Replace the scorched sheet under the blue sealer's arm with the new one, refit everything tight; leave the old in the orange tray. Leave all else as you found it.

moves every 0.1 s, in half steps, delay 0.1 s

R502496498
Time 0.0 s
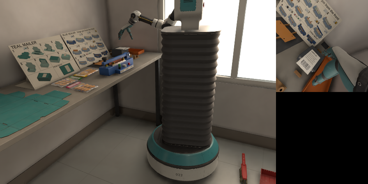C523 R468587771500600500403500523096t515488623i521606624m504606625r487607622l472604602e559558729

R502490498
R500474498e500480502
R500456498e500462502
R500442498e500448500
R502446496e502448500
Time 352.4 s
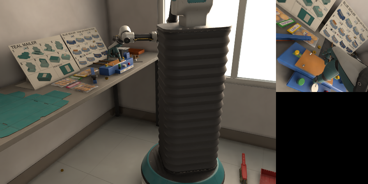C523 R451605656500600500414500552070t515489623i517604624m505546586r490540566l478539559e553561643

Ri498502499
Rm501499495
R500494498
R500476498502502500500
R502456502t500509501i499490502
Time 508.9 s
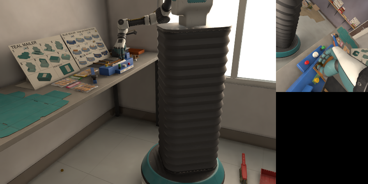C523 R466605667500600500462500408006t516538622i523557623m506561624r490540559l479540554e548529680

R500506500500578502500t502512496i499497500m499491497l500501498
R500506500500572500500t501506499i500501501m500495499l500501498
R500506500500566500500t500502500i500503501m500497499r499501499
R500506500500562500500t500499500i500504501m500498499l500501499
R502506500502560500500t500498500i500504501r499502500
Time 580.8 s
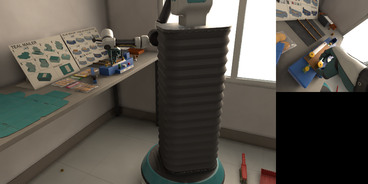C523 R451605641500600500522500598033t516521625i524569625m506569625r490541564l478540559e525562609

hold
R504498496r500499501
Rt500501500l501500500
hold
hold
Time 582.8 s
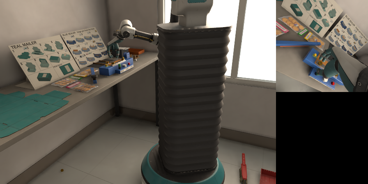C523 R455593632500600501407500537031t515524624i524570625m506570625r490540566l479539559e555566622

R503492486498452500500
R503494488498466500500
R503496492500478500500
R501496494500488500500
hold
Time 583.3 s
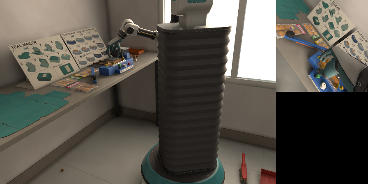C523 R455593630499600501401499510031t515524624i524570625m506570625r490540566l479539559e557565630

hold
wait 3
R498498500
hold
hold
R498498498
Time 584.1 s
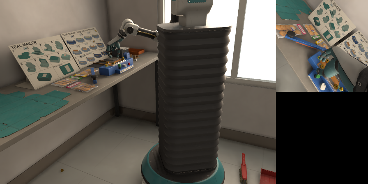C523 R455593630500600500400500510031t515524624i524570625m506570625r490540566l479539559e557565631

hold
hold
B500501499
B499505494
B499510488
R503496494 B498515481
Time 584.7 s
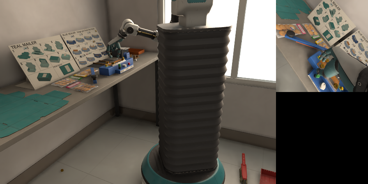C523 R456593630500600500401500512031t515524624i524570625m506570625r490540566l479539559e558565629

B498520475
B497524469
B497529464
B497534458
B496538452
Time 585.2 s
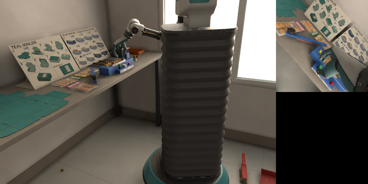C523 R468593629500600500403500524031t515524624i524570625m506570625r490540566l479539559e569565614

B496541447
B496545443
B496550438
B496553434
B496555430
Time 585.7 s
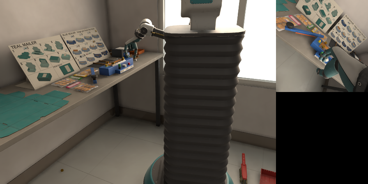C523 R489593623499600500411499545031t515524624i524570625m506570625r490540566l479539559e583565586

B496557427
B496560425
B496561424
B496562422
B496563421
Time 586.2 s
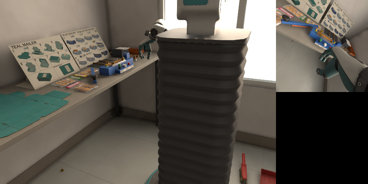C523 R512593609500600500427499569031t515524624i524570625m506570625r490540566l479539559e592565547

B496563420
B496563420
B496564420
B496562422
B496561423
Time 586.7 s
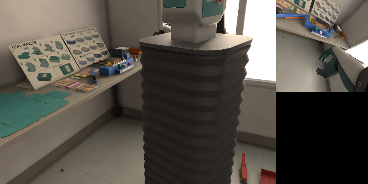C523 R531592588500600501451499587031t515524624i524570625m506570625r490540566l479539559e589565505

B496559425
B496557428
B496555431
B496552434
B496548439
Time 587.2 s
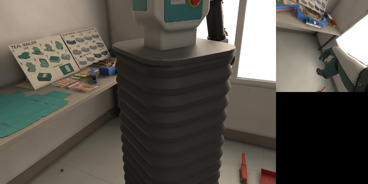C523 R542592565500600501477499597031t515524624i524570625m506570625r490540566l479539559e576565470

B496546443
B496542448
B496537453
B497533458
B497528464
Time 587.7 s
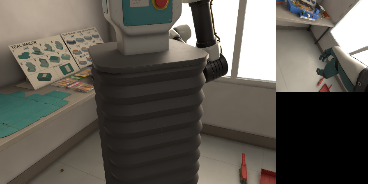C523 R545592547500600501496499600031t515524624i524570625m506570625r490540566l479539559e561565447

B497523470
B498519476
B499514482
B499509489
B499504495
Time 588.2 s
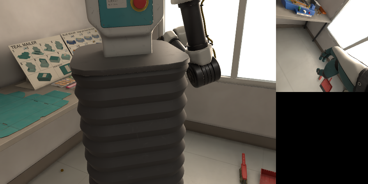C523 R546593540500600501505499600031t515524624i524570625m506570625r490540566l479539559e553565438

hold
hold
hold
hold
hold
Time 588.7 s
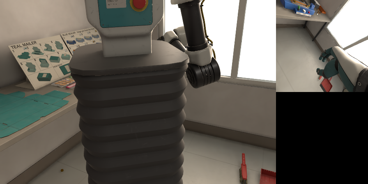C523 R546593540500600500505500600031t515524624i524570625m506570625r490540566l479539559e552565438

hold
hold
R500498500
hold
hold
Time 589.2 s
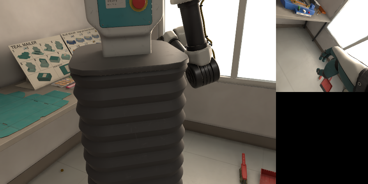C523 R546593540500600500505499600031t515524624i524570625m506570625r490540566l479539559e552565438

hold
Rt503501500i500505501
Rt524512499i503524500m500514504r500499507l500499502
Rt545531488i506547492m500540503r498507533l499500517
Rt549550471i508560477m500570486r493547554l490524542
Rt529554464i507549472m499569471r487599529l476567535
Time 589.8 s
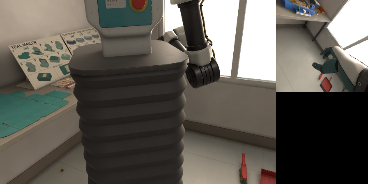C523 R546593540500600500505500600047t559550615i529614619m507610628r489547600l479540579e552565438

Rt509539471i504528478m499546471r489600495l473581507
Rt501516487i503514485m499520481r495559479
Rt497505497r498521481l493526480
Rt499501500i501504496m500502497r499506492l498508490
Rt499501499
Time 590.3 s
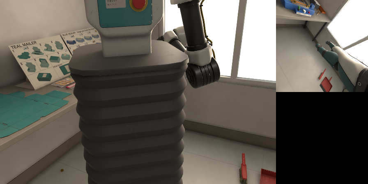C523 R546593540500600501505499600049t568587588i535646593m506657598r477647595l451622584e552565438

hold
Rt500501498i499500501r500503496
Rt499505496i497499501m500500501r500503496
Rt496508494i495499501m499498502r501503496l502500501
Rt492513490i494498503m499497504r503501499l505500502
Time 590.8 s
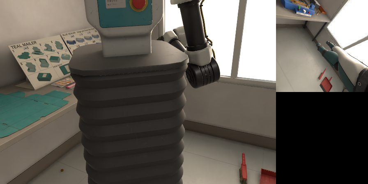C523 R546593540500600500505500600044t568591584i532645594m506657598r477647595l451624581e552565438

Rt492510491i495498503m499497504r505498502l508499503
Rt491508494l507499503
Rt493504498
Rr501500500l502500501
Rt498501500r500499500
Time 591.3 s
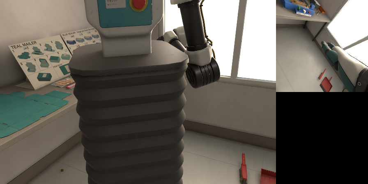C523 R546593540500600500505500600030t556603575i527643597m505654602r483642601l460623585e552565438

Rr500500499
Rt504497502i502501499m500500499
Rt508493505i505502497m500502498r498504495l498500499
Rt510489508i507502496m501503496r496507492l495500498
Rt507491507i505502497m501503496r495508490l492501497
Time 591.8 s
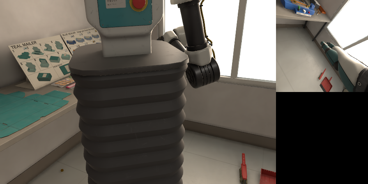C523 R546593540500600500505500600038t562597580i531645595m505655600r481642602l458623585e552565438

Rt506492505r496506492l493501497
Rt503496503
Rt502497502r499502497
Rt502498501
Rt502497501i500495505m500493508r500498502l500498502
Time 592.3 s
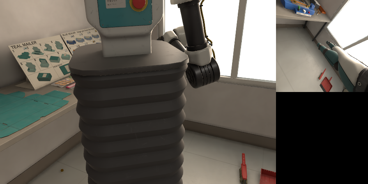C523 R546593540500600500505499600047t567590585i534646593m506657598r478646596l452622584e552565438

Rt501498501
Ri500495506m500494507
Ri500497504r500501499l500500499
Rr500501499l500500499
hold
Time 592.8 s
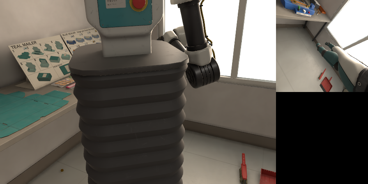C523 R546593540500600500505500600042t568588586i534640601m506650606r478642601l453617590e552565438

Rm500498502r499504495l499504495
Rt499501500i499498502m500496504r499502497l499504496
Rt497502499i499497503m500494506r500499500l499502497
Rt495504499i499495504m500493507r500497504l500499500
Rt501499500i500502498m500504497l500499501
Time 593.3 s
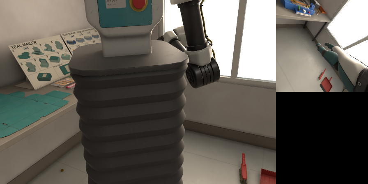C523 R546593540500600500505500600035t566590586i533636604m506644612r478642600l452618588e552565438

Rt503498501
hold
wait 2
Ri500495505m500498501r501497502l501498502
Rm500491507r501492507
Rr501497502l501497502
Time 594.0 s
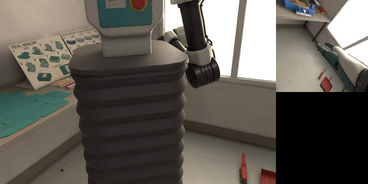C523 R546593540500600500505500600040t569588587i533637603m506648608r478639604l453617590e552565438

Ri499496503r501495504l501497503
Rl501496503
Rt499500500i500499500m500497503r500498502l500498501
Rt499500500i500499501m500500501r500499501l500498502
Rt500499500m500501500
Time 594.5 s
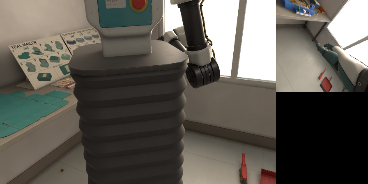C523 R546593540500600500505500600033t568588586i532633607m506640615r479633609l454613594e552565438

Rt501500500l500499501
hold
hold
hold
Ri499493504m500495503r501492505l502493505
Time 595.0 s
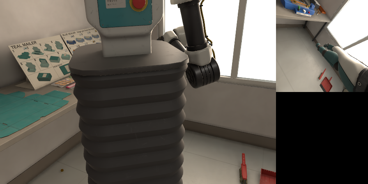C523 R546593540500600500505500600033t569588587i532632608m506641614r479633609l454612595e552565438

hold
Ri499491506m500494504r501490506l502492505
Ri500498502m500495503r500498502l500499501
Ri499497502m500498502r500496502l500499501
Rt499500500i499496502m500495503r501494503l501497502
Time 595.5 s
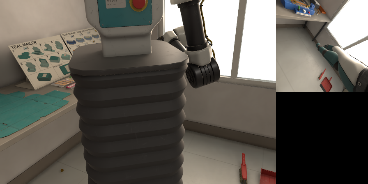C523 R546593540500600500505500600025t569588587i531623614m506634619r480624615l456605600e552565438

Ri499493504m500492504r501491504l502494503
Rt498501500i499493504m500492504r501491504
Rt501499500i501500500m500497501r500502499l500500499
Ri500502498l499502499
Rt501499500
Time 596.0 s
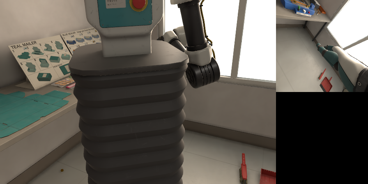C523 R546593540500600500505500600019t568588586i531618616m505627623r481618618l457601601e552565438

Ri500501499
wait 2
Rt504491506i497499502m500492503r500498501
Rt502461525i492494505m499465505r502480505l502494502
Rt480429537i488490507m499426483r506440495l511464502
Rt449415530i489488506m501427454r508427466l520442483
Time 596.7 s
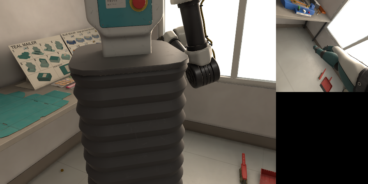C523 R546593540500600500505499600033t571554609i523615620m504589626r483595622l460591605e552565438

Rt451435514i492491504m502455452r507445447l519447461
Rt463463500r503477457l517474460
Rt483485497m500499489r501496481l506496474
Rm500500494l501500492
Rm500500496r500501496l501501496
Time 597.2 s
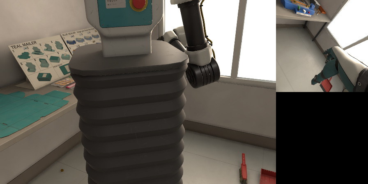C523 R546593540500600501505499600072t516488623i515606624m506544576r490540570l478539562e552565438

B501498504
Rr500500498 B502494510
Rr500500499 B503490518
B504486525
B506483532
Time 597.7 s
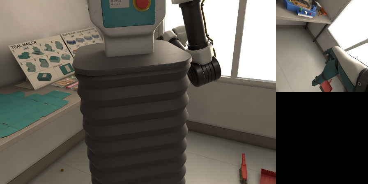C523 R544593544500600501500499600072t515487623i515606624m506544574r490540567l479539560e556565443

B508479540
B509475546
B510472552
B511469558
B513466563
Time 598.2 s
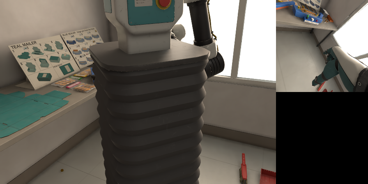C523 R535593561500600501481499598072t515487623i515606624m506544574r490540566l479539560e565565464

B514464567
B514462571
B515459576
B516458579
B517457580
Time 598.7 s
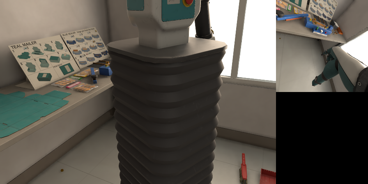C523 R518592579500600501458499591072t515487623i515606624m506544574r490540566l479539560e570565489

B518456582
B518457582
B517457582
B517456582
B517457581
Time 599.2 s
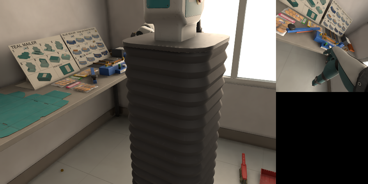C523 R487592598500600501429499571072t515487623i515606624m506544574r490540566l479539560e566565534

B516459578
B516459576
B515461573
B514463570
B513466564
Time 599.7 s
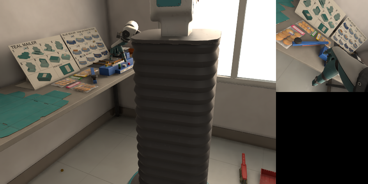C523 R460593604500600500413500550072t515487623i515606624m506544574r490540566l479539560e555565560

B512468559
B511471554
B509474548
B508477542
B506481535
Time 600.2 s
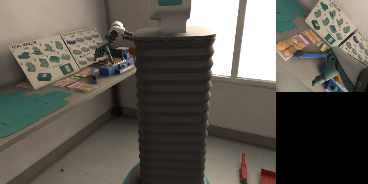C523 R438593604500600500405500531072t515487623i515606624m506544574r490540566l479539560e539565581

B505485528
B504489521
B503493513
B501497506
hold
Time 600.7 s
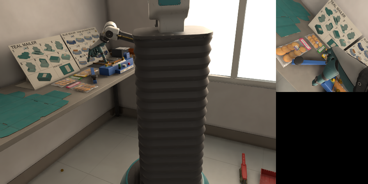C523 R429593603500600500403500523072t515487623i515606624m506544574r490540566l479539560e531565590

hold
hold
hold
hold
hold
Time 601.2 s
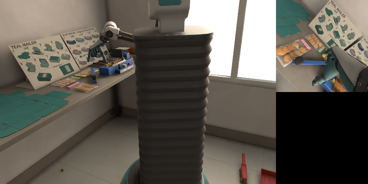C523 R430593602500600500403499523072t515487623i515606624m506544574r490540566l479539560e531565590

hold
hold
R492502517500494500500t500514502i500491502
R482508539500488500500t500517502i500488502
R470514566500482500500t500515501i500488501
R462518581500476500500t500510500i500489500
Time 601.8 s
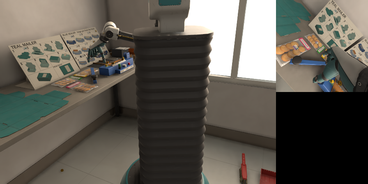C523 R428594607500600500402500517054t515501625i515596626m506544574r490540566l479539560e529561601

R457524598500470500500t500510500i500489500
R454526608500466500500t500513500i500489500
R454524610500468500500i500489500
R454520602500470502500t500504500i500495500r500500499
R462518583500474502500t501522495i502477495m500500497r500500497l500500498
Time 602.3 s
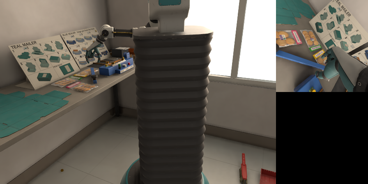C523 R418600631501600500400501494031t515516625i515581626m506544574r490540566l479539560e521551619

R470516568500480502500t500503499i500493499m501500500r500500499l500500499
R479516550502486500500t501521495i502478495m500500498r500500498l500500498
R485520537502488500500t500489502i499511502m500500502r500500502l500500501
R492524517
R497522506t499486502
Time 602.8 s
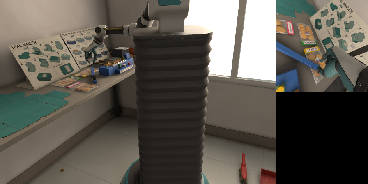C523 R410607648500600500403500476012t516528623i516566624m506544573r490540565l479539559e504545621

R502514498
hold
hold
R500496498
R500496498
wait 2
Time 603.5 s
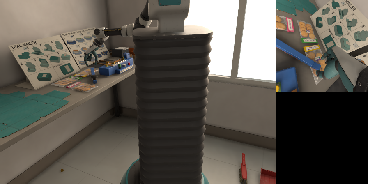C523 R410609648500600500403500476027t515518624i515576625m506544574r490540566l479539559e503545620

hold
R504494498
hold
hold
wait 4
R500514500
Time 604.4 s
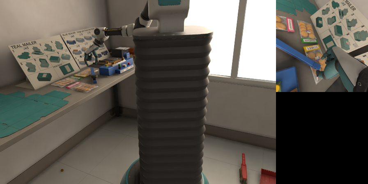C523 R411609648500600500403500476027t515518624i515576625m506544574r490540566l479539559e504545621

R502530500500498500500
R502538500
R500532500
R500526500
R502518498
